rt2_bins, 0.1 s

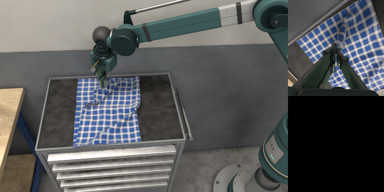R 1028 -309 84, 4 -9 -100, -83 55 -8, 2. Camera 963 621 1014, -10 -66 -74, -99 11 4

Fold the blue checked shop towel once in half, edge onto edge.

0 133 124 128 126 126 114 255
